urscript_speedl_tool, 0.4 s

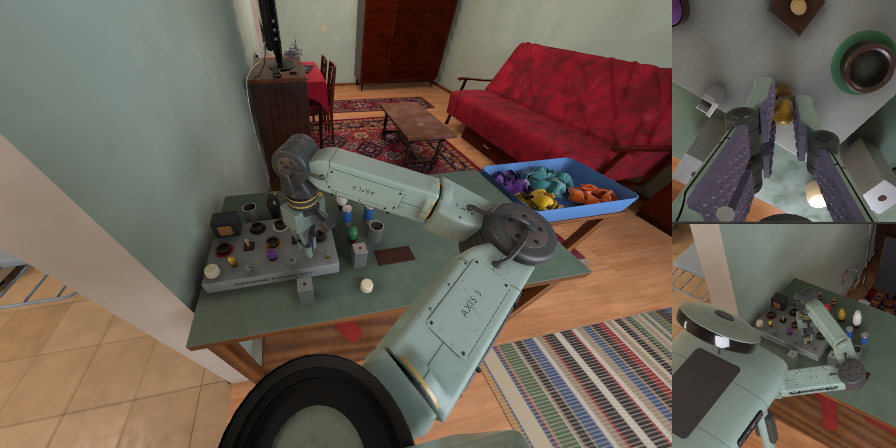R -70 449 365, 0 100 0, 67 0 74, 12. Base. Camera 531, 0 71 70, 100 0 0

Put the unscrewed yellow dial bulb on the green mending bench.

speedl(in_tool([0.000, 0.000, 0.000, 0.00, 0.00, -0.01]), a=5)
rq_move(206)
set_base([0.000, 0.000, 0.000])
